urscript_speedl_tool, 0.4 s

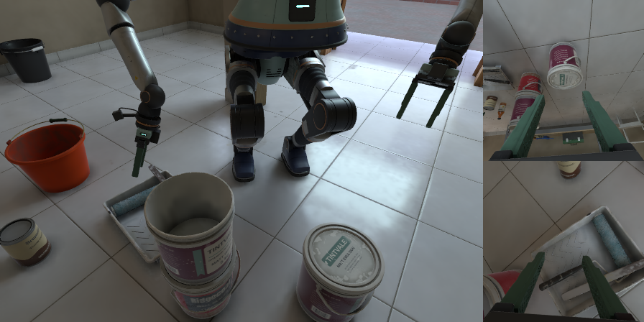R -319 534 636, -32 91 -27, -14 24 96, 60. L 456 349 620, -41 77 -49, 76 0 -65, 60. Camera 819, 0 62 78, 100 0 0

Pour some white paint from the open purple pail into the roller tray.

speedl(in_tool([0.025, -0.147, -0.072, 0.23, 0.03, -0.69]), a=5) # right
rq_move(63) # right
speedl(in_tool([0.000, 0.000, 0.000, 0.00, 0.00, 0.00]), a=5) # left
rq_move(62) # left
